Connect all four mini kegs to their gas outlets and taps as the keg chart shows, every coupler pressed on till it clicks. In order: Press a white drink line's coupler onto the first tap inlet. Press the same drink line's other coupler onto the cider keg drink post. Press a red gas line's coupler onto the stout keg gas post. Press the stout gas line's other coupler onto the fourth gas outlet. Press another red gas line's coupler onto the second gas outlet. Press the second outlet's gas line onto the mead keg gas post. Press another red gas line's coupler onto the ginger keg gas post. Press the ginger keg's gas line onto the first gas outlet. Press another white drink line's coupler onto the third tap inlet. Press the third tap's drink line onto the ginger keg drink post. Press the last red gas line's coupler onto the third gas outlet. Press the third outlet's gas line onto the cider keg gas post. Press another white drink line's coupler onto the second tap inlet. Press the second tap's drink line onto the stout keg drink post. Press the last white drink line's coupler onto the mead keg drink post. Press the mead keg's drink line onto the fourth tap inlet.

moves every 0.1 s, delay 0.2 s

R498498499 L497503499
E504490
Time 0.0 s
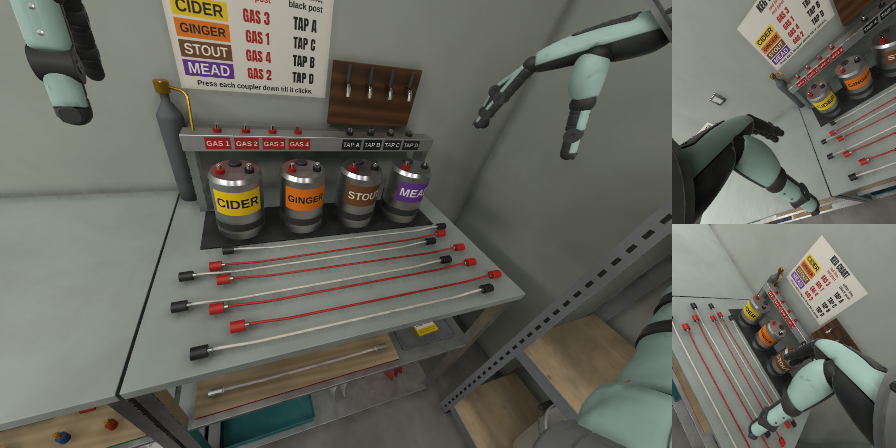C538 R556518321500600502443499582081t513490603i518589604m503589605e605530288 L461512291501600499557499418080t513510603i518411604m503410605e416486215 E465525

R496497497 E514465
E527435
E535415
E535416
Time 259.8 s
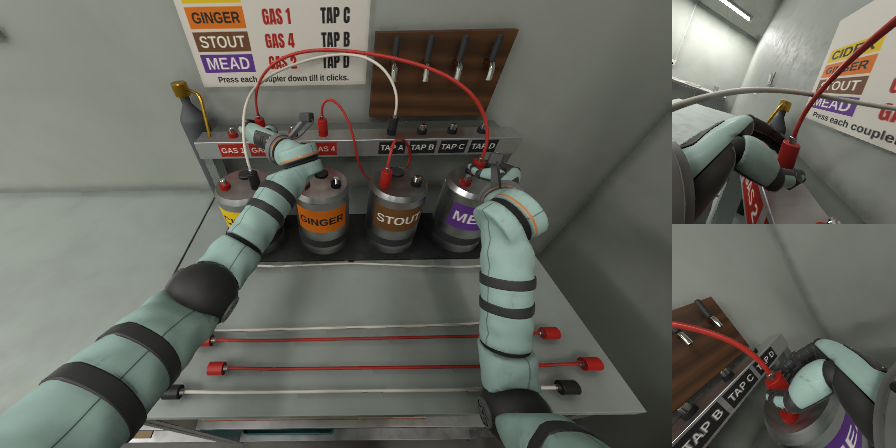C545 R572572362475524594597503526017t514523604i518551606m504553605e560614260 L451566399489523597596527505032t513483605i517438606m504439605e447578288 E500532

L506480490506503496500
L506480490505503496500
L506479490505503496500
L506479491506503496500
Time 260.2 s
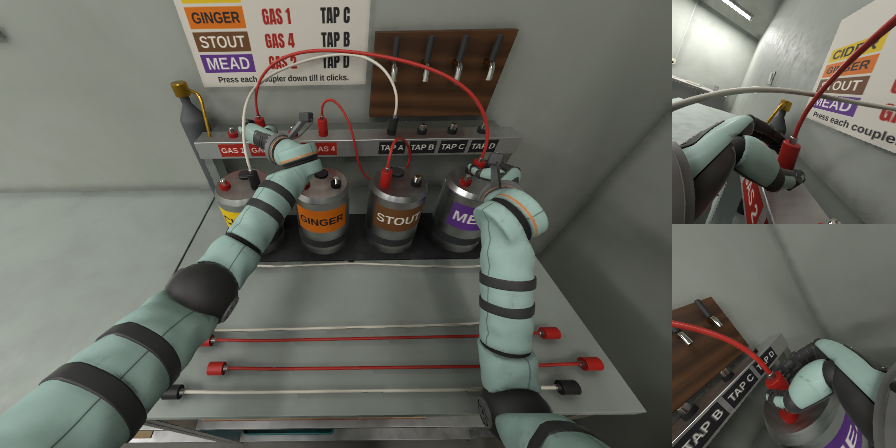C545 R572572362475524594597503526017t514523604i518551606m504553605e560614260 L451566398489523597596526505032t513483604i517438606m504439605e447578288 E500532

L506480491505503496500
L505480491505502496500
L505481491505502496500
L505480491505503496500
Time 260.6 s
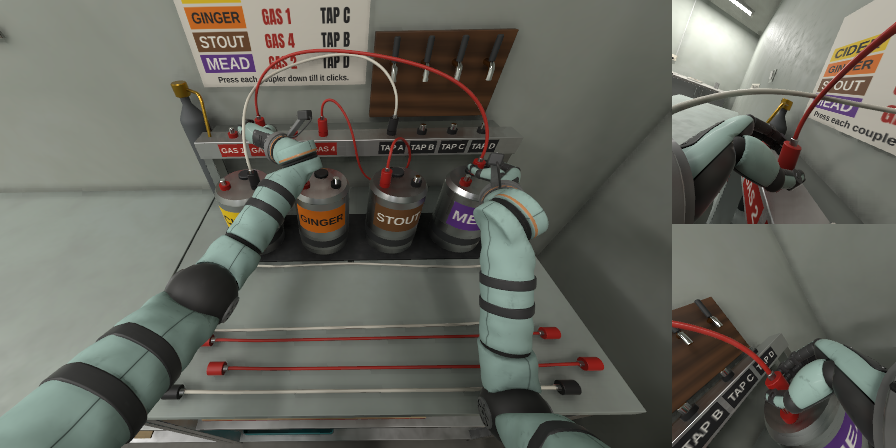C545 R572572362475524594597503526017t514523604i518551606m504553605e560614260 L451565398490524597597523504032t513483604i517438606m504439605e447578288 E500532

L505480491506503496500
L505480491506502496500
L506480491505502496500
L506480492505503496500
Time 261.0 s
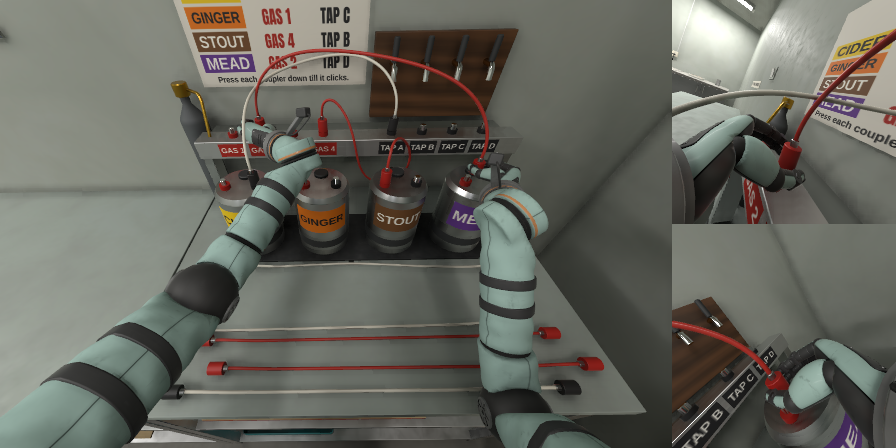C545 R572572362475524594597503526017t514523604i518551606m504553605e560614260 L451565398490524597598521505032t513483604i517438606m504439605e447578288 E500532

L505480492505503496500
L504480491505502496500
L505481491505502496500
L505480491506502496500
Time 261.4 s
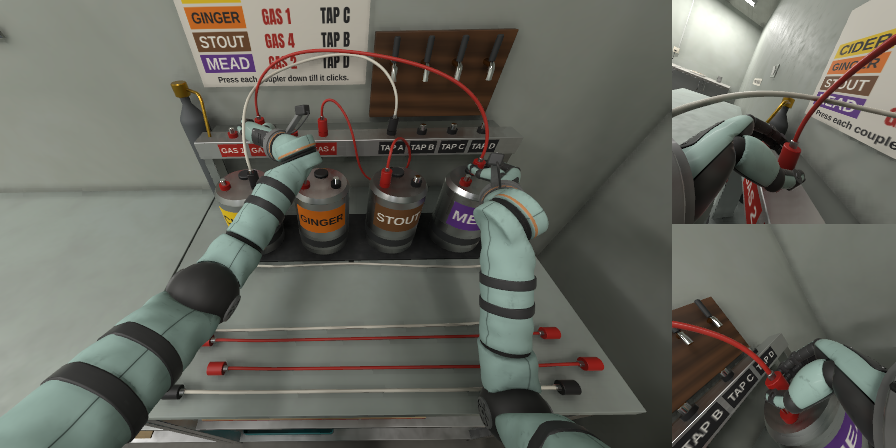C545 R572572362475524594597503526017t514523604i518551606m504553605e560614260 L451565398491525596598518505032t513483604i517438606m504439605e448578288 E500532

L505480491506502496500
L505480491505503496500
L505480491505503496500
L504481492505502496500
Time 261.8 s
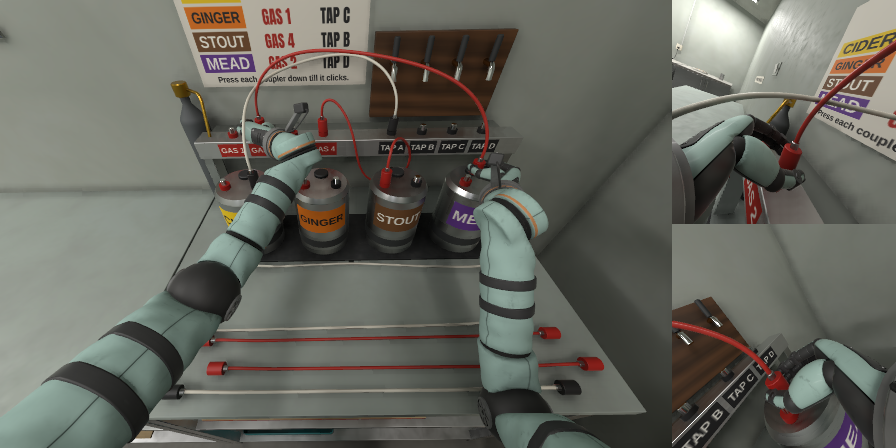C545 R572572362475524594597503526017t514523604i518551606m504553605e560614260 L451565398491525596599516505032t513483604i517438606m504439605e448578288 E500532

L503482492505502496500
L504481492505502496500
L504481492505502496500
L504481491506502496500
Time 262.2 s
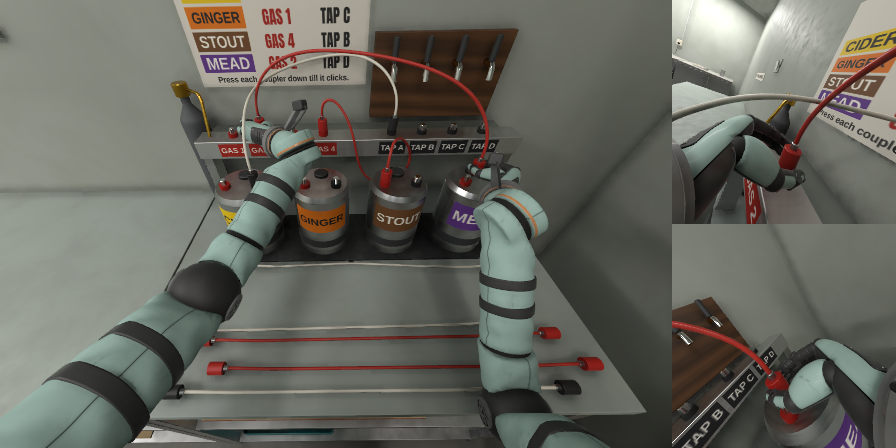C545 R572572362475524594597503526017t514523604i518551606m504553605e560614260 L451565398492526596599513505032t513483604i517438606m504439605e448578288 E500532

L504481491506502496500
L504481492505502496500
L504481492505502496500
hold
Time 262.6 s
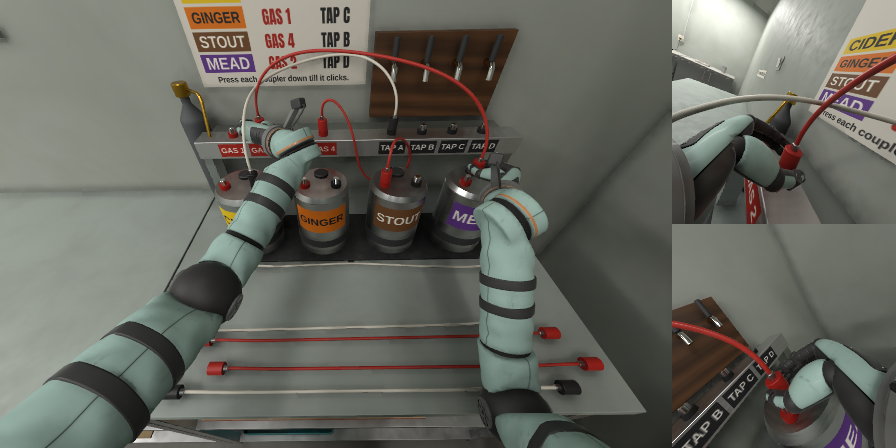C545 R572572362475524594597503526017t514523604i518551606m504553605e560614260 L451564398493526596599510505032t513483604i517438606m504439605e449577288 E500532

L503482491505502497500
L503481492505502496500
L503481492505502496500
L502482492505502496500
